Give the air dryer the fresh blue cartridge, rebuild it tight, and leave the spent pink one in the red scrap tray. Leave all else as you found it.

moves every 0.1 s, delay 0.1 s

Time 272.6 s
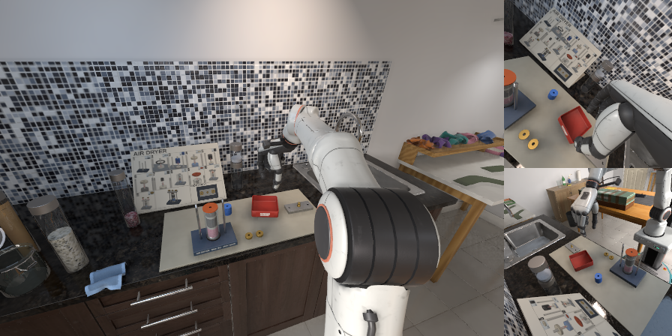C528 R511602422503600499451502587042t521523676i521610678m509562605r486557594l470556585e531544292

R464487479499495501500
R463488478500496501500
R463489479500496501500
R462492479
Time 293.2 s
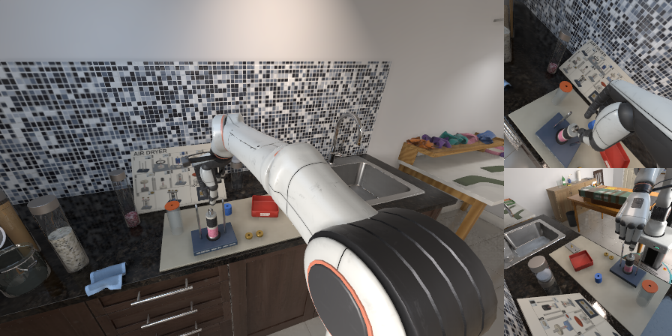C528 R462606397501600499443502582014t522541677i522591678m508562605r486557594l470556585e526540277

R501511500
R501507499
hold
hold
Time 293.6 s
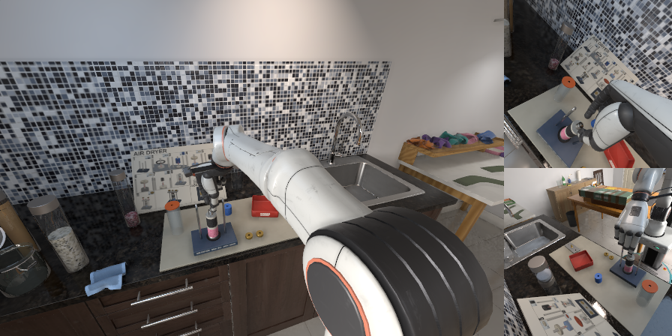C528 R463611397502600499443502582014t522541677i522591678m508562605r486557594l470556585e526540278

hold
R501500499t500503499i500497499
Rt500507498i501493498m500500498r500500498l501500498
R500502499t500502500i500497500m501500500r500500499l501500500
R500504499t500505499i500495499m500500498r500500498l500500498
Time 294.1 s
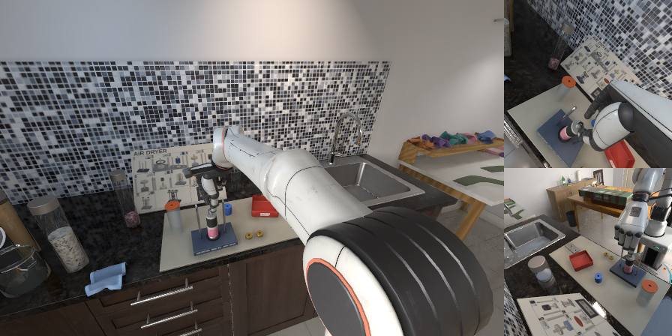C528 R462612397502600499443502582008t522545675i522587677m509562604r486557593l470556584e526540278

R501505499t501508498i501492498m500500495r500500496l500500496
R501504500t500498501i500503501m500500501r500500501l500500501
R501504500m500500503
R501505499m500500503l500500503
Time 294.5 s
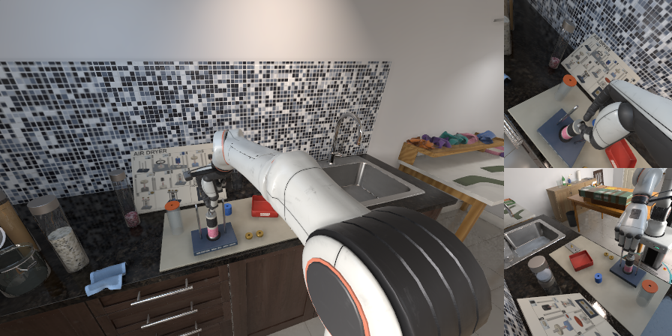C528 R462614397502600499443502582000t522550675i523582676m509561601r486557590l470556581e526540278

R501505499i499502500m500500501
R500505499
R500504499
R501504499
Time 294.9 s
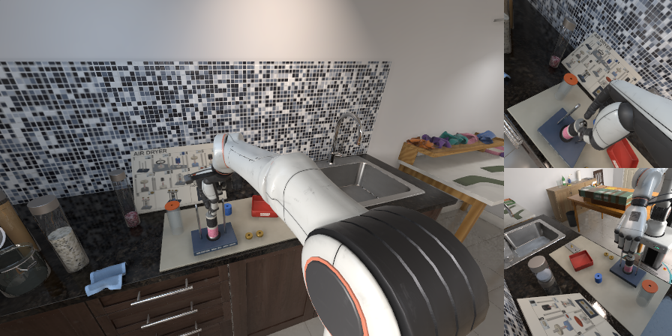C528 R462616397502600499443502582010t521544677i522589678m509561605r486557594l470555584e526541278

hold
R501501500
R501500500
hold
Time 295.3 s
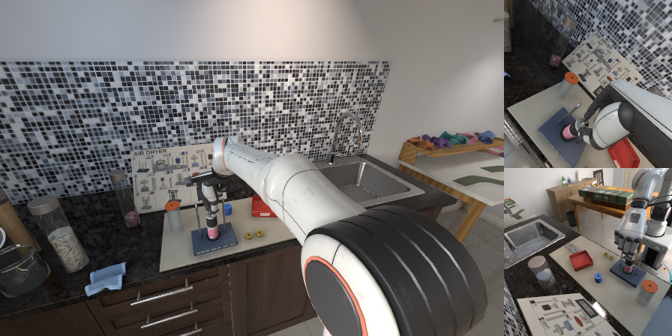C528 R462618398502600499443502582010t521544677i522589678m509561605r486557594l470555584e525541278

hold
Rt500503500i500499500
Rt500506500i501496500
hold
Rt500505500i500496500
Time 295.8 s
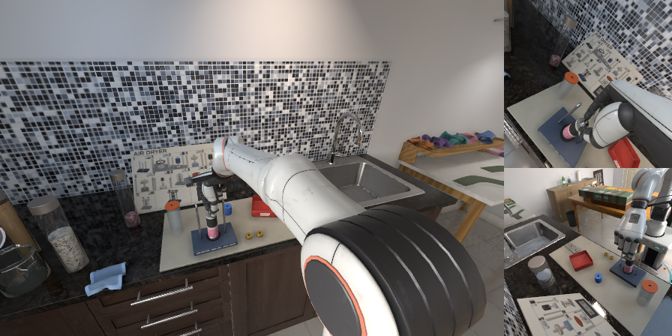C528 R462618398502600499443502582004t522548677i523586678m509561605r486557594l470555584e525541278

Rt500505500i500496500
Rt500502499i500499499
Rt500505498i500495498m500500498r500500498l501500499
Rt500508497i501492497m500499495r500500496l501501496
